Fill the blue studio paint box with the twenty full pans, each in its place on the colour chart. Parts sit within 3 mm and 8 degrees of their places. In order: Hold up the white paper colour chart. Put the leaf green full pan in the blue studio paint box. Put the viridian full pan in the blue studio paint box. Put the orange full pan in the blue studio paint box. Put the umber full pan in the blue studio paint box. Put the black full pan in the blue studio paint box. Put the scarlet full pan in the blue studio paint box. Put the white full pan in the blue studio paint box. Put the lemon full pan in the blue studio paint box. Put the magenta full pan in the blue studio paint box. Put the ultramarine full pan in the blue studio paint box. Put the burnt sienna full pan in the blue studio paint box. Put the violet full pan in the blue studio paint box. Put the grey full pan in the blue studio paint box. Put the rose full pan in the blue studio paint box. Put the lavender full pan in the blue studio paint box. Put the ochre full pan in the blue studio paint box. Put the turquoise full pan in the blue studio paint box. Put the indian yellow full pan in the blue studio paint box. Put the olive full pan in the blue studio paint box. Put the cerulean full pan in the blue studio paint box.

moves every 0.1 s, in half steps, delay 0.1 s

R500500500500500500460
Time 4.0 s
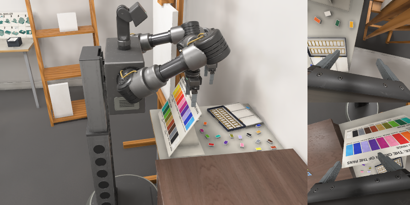C531 R545674552500600500488500599110e552585493 L588702665500600500488500599110e549610623

R499500490495510506460
R499500472491526515460
R496504455486542525460
R495508445485552531462
R493512443487556535500
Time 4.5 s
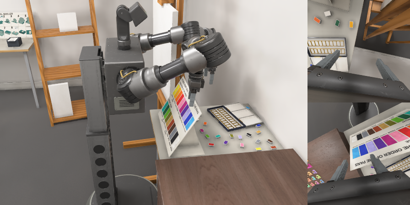C531 R544675544483598494515509598053e553588488 L588702665500600500488500599110e549610623

R493514445491556535500
R493516449495554536500e496546433
R494518453496554538500e493550431
R494522459500556538500
R495526463505556537500
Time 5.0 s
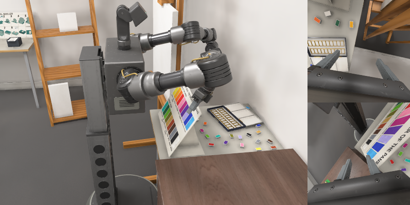C531 R543679531450586507556526579044e552602469 L588702665500600500488500599110e549610623

R497530468511556535500
R498534474515556536500
R502538482517556534500
R505542488519556532500
R505544494523556528500
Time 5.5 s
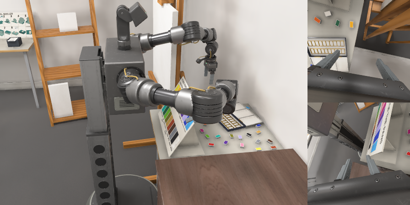C531 R543689525439563548579540547044e541625446 L589702665500600500488500599110e549610623

R504546500528556525500
R505546507530556523500
R507544509532556519500
R507540509529552515500
R507532509525542510500
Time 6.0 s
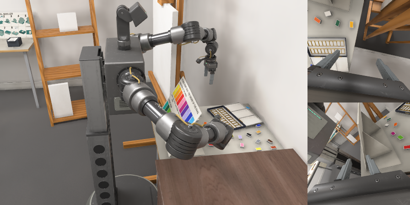C531 R545701526463534586585549517044e520644431 L589702665500600500488500599110e549610623

R505520507518528506500
hold
R502500504
hold
hold
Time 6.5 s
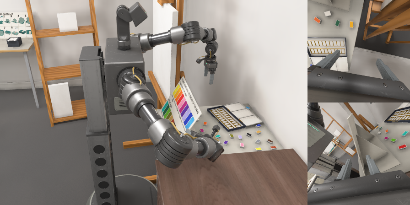C531 R545704527473527593586550510044e516647429 L589702665500600500488500599110e549610623

hold
hold
R498500502
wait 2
R497502508
R490512539e525506512
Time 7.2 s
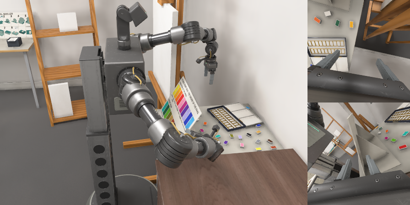C531 R545704527473527593586550510044e516647429 L589702665500600500488500599110e549610623

R481520571500500500486
R476522582
R479520572500502500473
R485514549
R491508527
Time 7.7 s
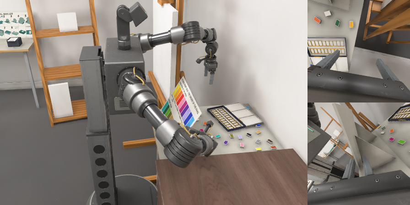C531 R541708543473527593586550510015e525652434 L589702665500600500488500599110e549610623

R497504512
hold
hold
R500500500500500500486
hold
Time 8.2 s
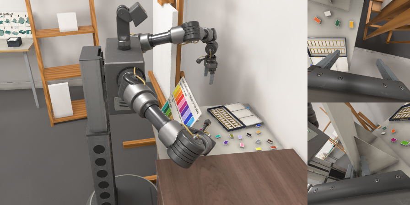C531 R540710546474527593586550510014e527654436 L589702665500600500488500599110e549610623

hold
R500500500
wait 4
R502500498
hold
hold
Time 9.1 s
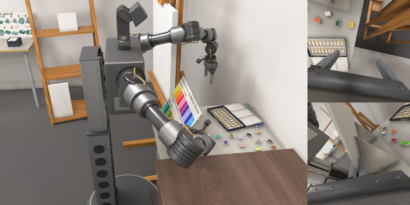C531 R540709546473526593586550510003e527654436 L589702665500600500488500599110e549610623

R500500500
hold
R500498500
R498490500
R498478500
R498454500
R500432502
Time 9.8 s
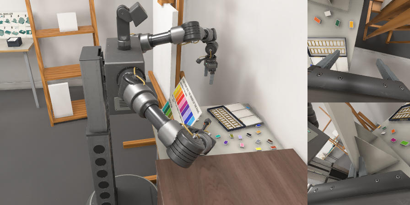C531 R540707546474528592586550509003e525651434 L589702665500600500488500599110e549610623

R500412502
R500404500e479462484
R498416500
R500436498
R526464484504512500500
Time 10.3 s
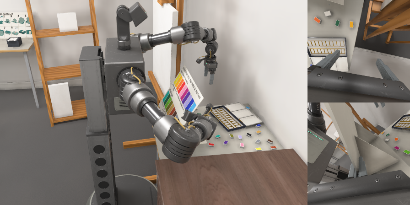C531 R540687546474529592586550509003e521643431 L589702665500600500488500599110e549610623

R555486469504524500500
R579496455504534500500
R587496448504536500500
R579498451504532498500
R560498464502526498500
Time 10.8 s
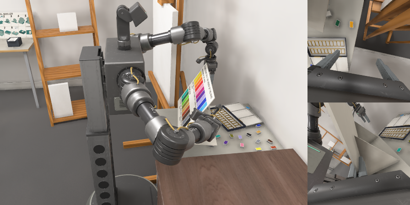C531 R557682535498528596586550487003e510642426 L589702665500600500488500599110e549610623

R532498481502514500500
hold
hold
R498498502504500498500
hold
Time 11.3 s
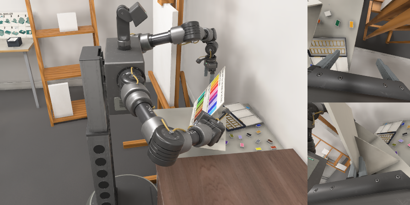C531 R563682532506528596584550480003e509642426 L589702665500600500488500599110e549610623

R498498500504500498500
hold
hold
Le497484510
Le492464519
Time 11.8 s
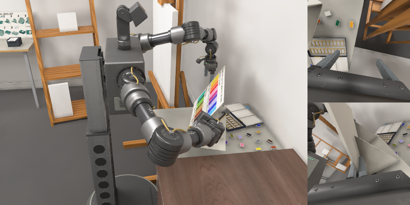C531 R563682532507527596584550480003e509642426 L589702665500600500488500599110e549609624

Le490458525
R500498502504500498500 Le489458527
Le489462527
Le489464529
R498498500504500500500
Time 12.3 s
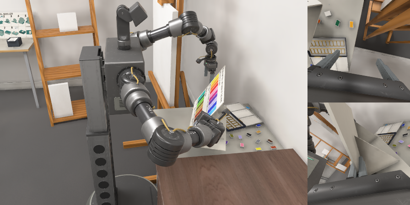C531 R563682532507527596585550480003e509642426 L589702665500600500488500599110e547600629

hold
hold
hold
B497500500
B488500500
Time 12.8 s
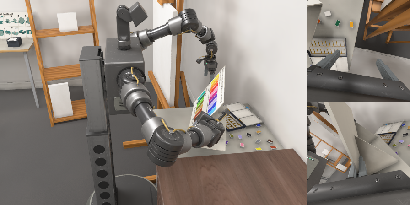C531 R563683532507527596584550480003e508642426 L588702665500600500488500599110e546597631

B478500500
B478500500
B488500500
B496500497
B500500490
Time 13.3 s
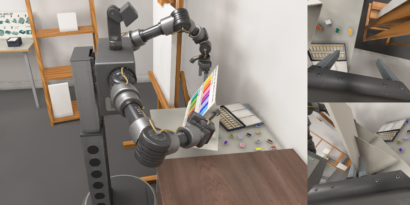C531 R553681530507526596585549480003e501642425 L579700664501600500488500599110e538597631

B501500481
B501500473
L492492495 B500500466
B500500459
R500498498 B500500453
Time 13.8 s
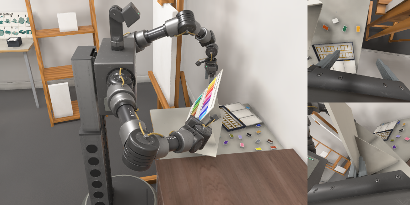C531 R549682519517527595582550471003e484642419 L589701649500600500499500600110e544597620

B500500448
B500500442
L496498498 B500500436
B500500430
L498498498 B500500426
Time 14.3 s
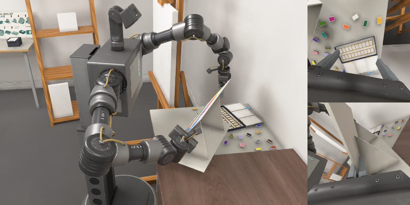C531 R536682499535527590574550456003e457642415 L601702618500600500518500598110e549597602

B500500423
L502500499 B500500420
R498496501 B500500417
B500500417
B500500416
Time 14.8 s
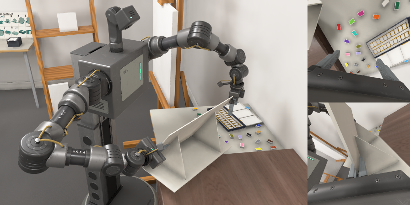C531 R506682473563527573556550434003e399642421 L606702565500600500549500587110e552597564

B500500416
R499498503 B500500416
B500500418
B500500419
B500500421
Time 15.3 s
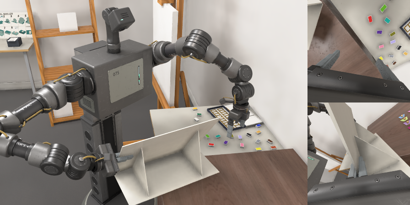C531 R471682459582527551533550420003e353642442 L595702516500600500574500568110e543597531

B500500425
B500500428
B500500435
L501500503 B500500439
B500500445
